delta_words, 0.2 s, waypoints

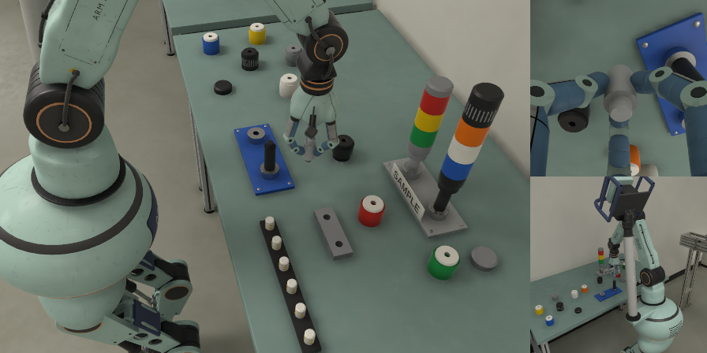R 99 679 726, 0 100 -1, -79 1 62, 17, tips 0 -17 145, 16 10 145, -12 8 144. Base. Camera 804, 1 73 69, 100 -1 0

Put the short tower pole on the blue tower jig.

R left 29 up 5 away 50 tipaway 1 ccw 16 tipleft 1 open 2t500528482i466478470m531482474 B500500500
